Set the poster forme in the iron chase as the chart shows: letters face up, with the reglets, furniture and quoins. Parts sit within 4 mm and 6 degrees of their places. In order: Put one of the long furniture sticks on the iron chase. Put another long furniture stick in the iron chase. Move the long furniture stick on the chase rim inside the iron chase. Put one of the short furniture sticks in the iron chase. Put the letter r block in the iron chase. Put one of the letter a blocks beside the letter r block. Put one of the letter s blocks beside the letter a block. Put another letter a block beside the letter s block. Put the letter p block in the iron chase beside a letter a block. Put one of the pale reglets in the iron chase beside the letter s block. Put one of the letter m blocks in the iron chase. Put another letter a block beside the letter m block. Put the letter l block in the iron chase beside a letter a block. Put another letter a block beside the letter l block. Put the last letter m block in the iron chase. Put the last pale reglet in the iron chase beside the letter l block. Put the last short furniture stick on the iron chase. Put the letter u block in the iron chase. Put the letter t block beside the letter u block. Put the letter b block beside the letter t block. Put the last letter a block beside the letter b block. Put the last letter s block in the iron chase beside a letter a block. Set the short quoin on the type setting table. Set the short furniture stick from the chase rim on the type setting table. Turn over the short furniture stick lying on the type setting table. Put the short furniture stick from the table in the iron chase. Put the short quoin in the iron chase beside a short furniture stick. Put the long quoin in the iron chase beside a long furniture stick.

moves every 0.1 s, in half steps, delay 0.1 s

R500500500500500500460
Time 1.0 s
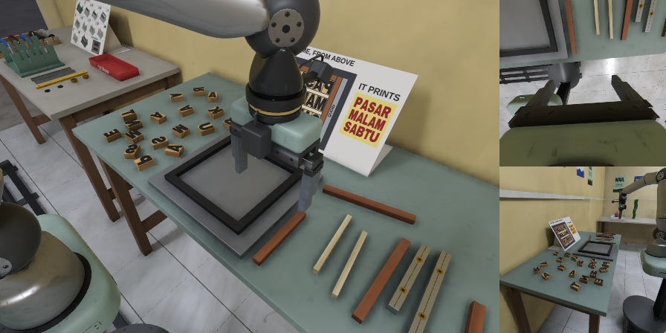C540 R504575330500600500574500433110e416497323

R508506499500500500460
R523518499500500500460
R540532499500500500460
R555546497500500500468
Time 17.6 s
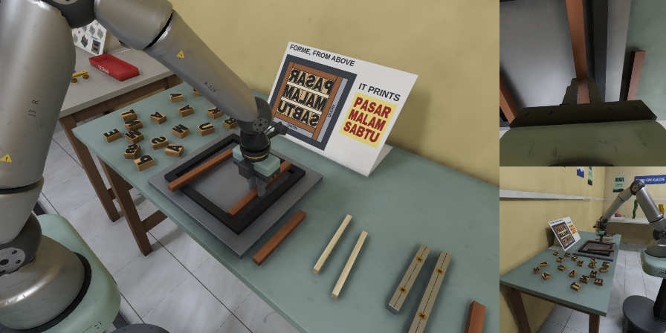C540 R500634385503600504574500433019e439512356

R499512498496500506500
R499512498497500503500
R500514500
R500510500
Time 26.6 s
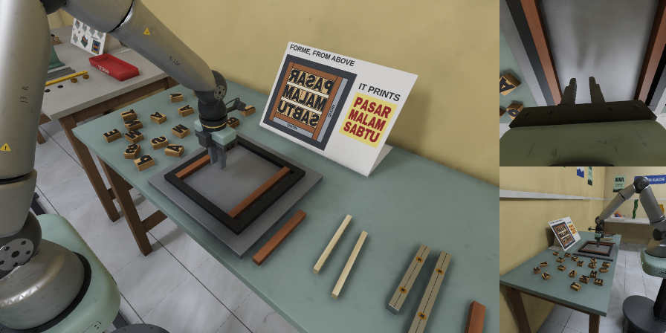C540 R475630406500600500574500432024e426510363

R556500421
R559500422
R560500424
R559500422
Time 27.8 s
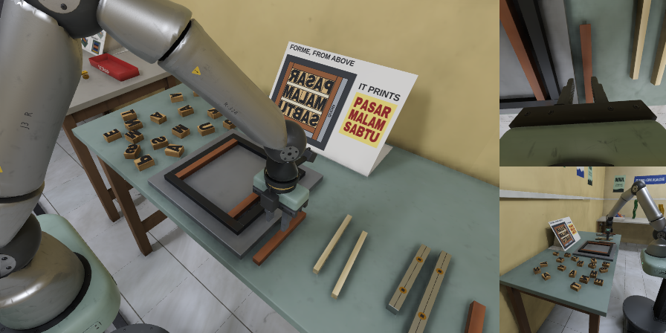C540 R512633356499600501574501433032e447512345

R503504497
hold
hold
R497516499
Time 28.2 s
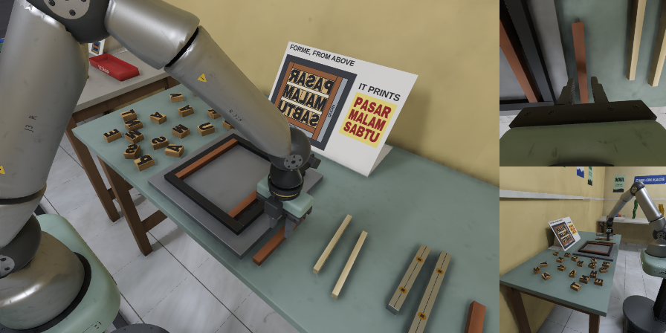C540 R513634355500600500574501433032e448513345

R497532499
R499536498
R500532500
R500520500
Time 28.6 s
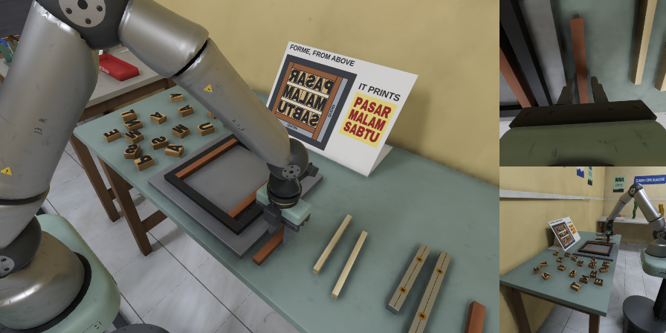C540 R513641354500600500574501433032e451516346

R500508500500500500477
hold
hold
hold
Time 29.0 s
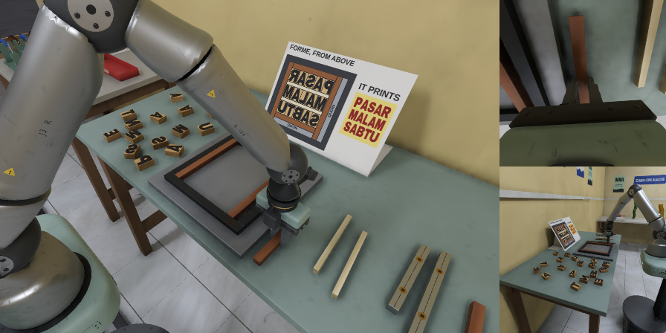C540 R513643354499600500574501433019e453517347

R500496500
R500480500
R499462503
R497450514
R495446530500494500500
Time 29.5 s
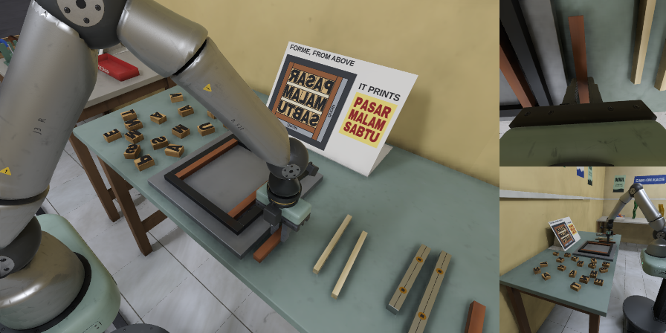C540 R513638355500600500574501433019e450515346

R490456556500470500500
R487468579500448500500
R485482590500438500500
R483490591500436500500
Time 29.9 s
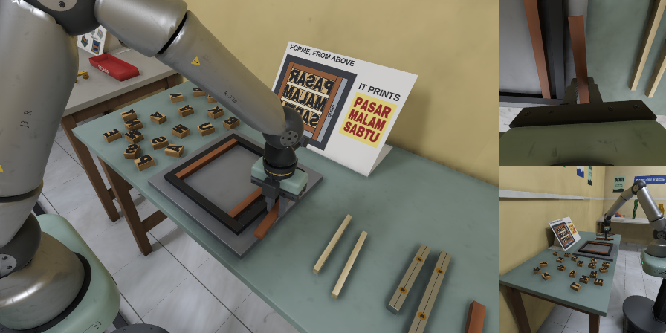C540 R511628366500600500587500451019e444511347

R481496592500436500500
R482500594500436500500
R482500594500436500500
R482500594502436499500e504518531
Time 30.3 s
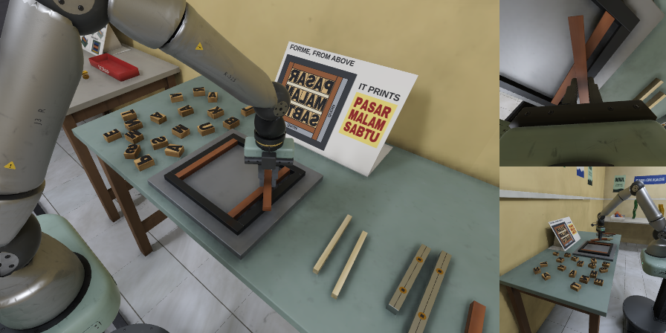C540 R507627387500600500600500499019e444513352

R483500591502436499500
R483500591500438500500
R485504584500442500500
R488508576500448500500
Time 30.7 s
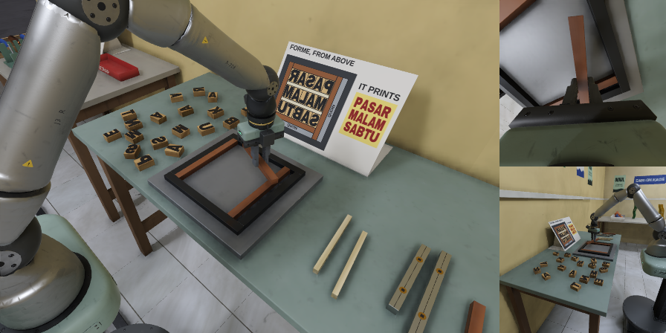C540 R503627408500600500588500547019e446518359

R493512557502460499500
R495516535502472499500
R496510517500486500500
hold
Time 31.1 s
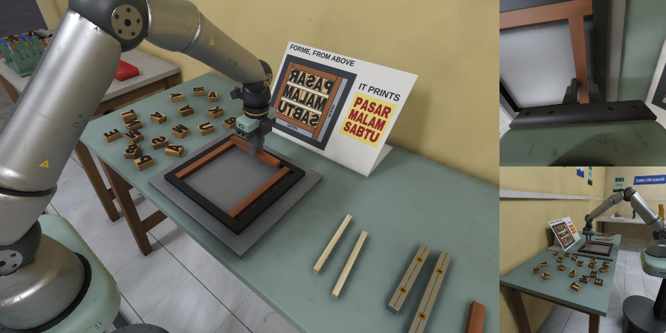C540 R501630421500600500569500573019e449523364

hold
hold
R504510498497500497500
R508518499494500492500
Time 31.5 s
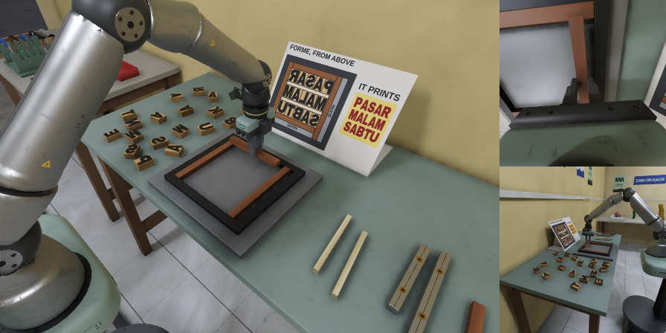C540 R501630421500600499567500574019e449524364

R503516503495500493500
R495508504
R497508503503500503500
R500510500507500506500
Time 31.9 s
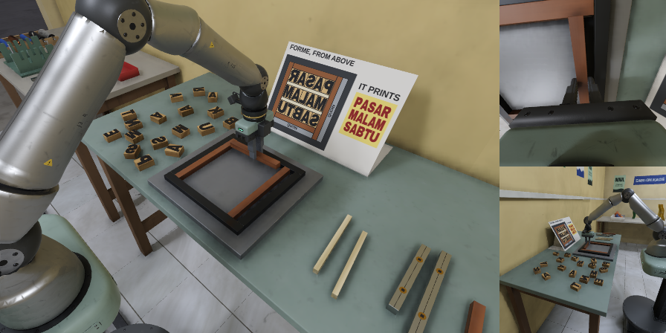C540 R501633422504600497567500574019e448525367

R501516497505500507500
R499518498
R500514500501500502500
R502508499501500502514
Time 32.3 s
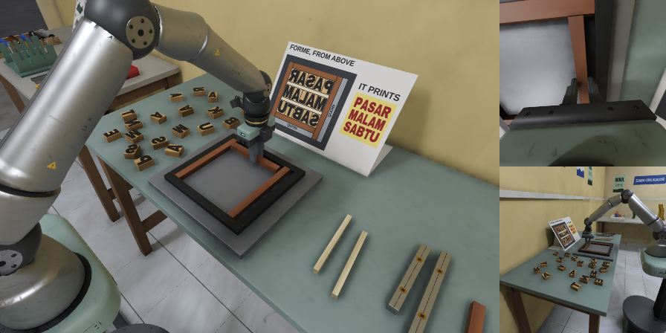C540 R501637422500600499567501574019e451527366

R502502499502500499505
hold
R500500500500500500500
R500498500
R500486500
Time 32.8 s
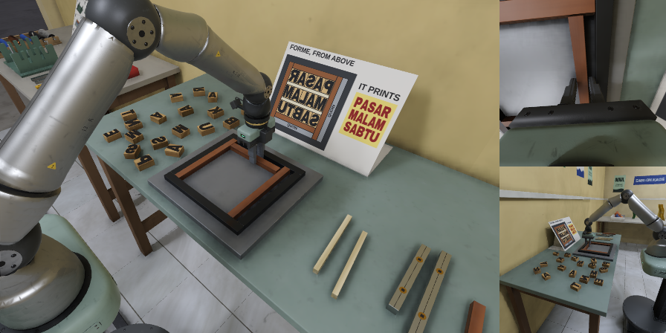C540 R501637422500600500567500574024e451527366

R499476498
R490478487
R478490479
R472498473
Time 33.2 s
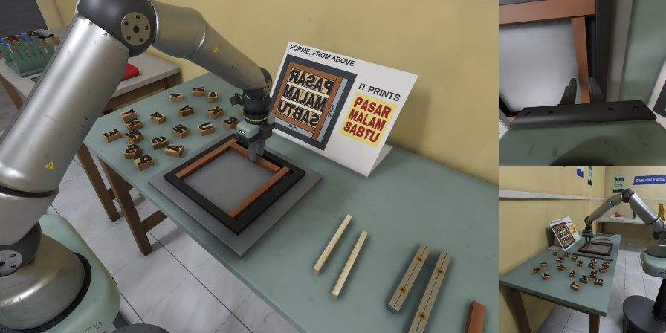C540 R500634420500600500567500574024e450524364

R472504473
R482516482
R496524495
R511518511
